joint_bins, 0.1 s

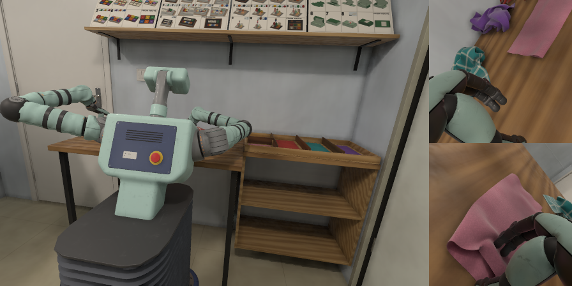R joints 106 49 -62 101 122 -74 4, 535 25 813, 0 1 -100, 0 100 1, 41, tips 12 11 105, 18 65 105, 4 64 105. L joints 112 147 -73 133 141 -71 13, 391 399 901, 0 0 -100, -94 34 0, 44, tips 13 -11 104, 18 -67 105, 4 -67 105. Torso joints 52. Base. Camera -637 -341 1158, 95 13 -27, 15 -99 6

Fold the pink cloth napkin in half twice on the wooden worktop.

128 128 128 128 128 128 128 59 128 136 127 128 123 127 128 126 127 128 128 128 128 128 128 128 138 128 128 128 128 128 128 128 128 128 128 128 128 128
